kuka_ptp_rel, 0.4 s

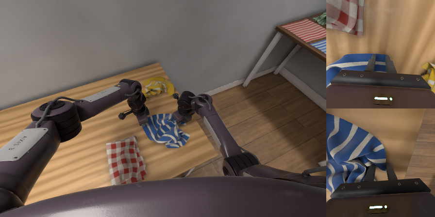R joints 18 5 -11 66 -49 -79 30, 504 -151 838, 0 -1 -100, 46 -89 0, 31. L joints 60 7 -92 45 -64 -16 53, 526 70 837, 0 0 -100, 94 33 0, 27. Torso joints 895. Base. Head -6 57. Camera 126 -7 1592, 54 -5 -84, -10 -100 0

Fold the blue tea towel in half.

R: PTP_REL {A1 0.38, A2 0.48, A3 -1.20, A4 -1.26, A5 1.12, A6 1.39, A7 -0.30}
L: PTP_REL {A1 -0.21, A2 -0.51, A3 -0.16, A4 -1.00, A5 0.37, A6 0.23, A7 -0.45}
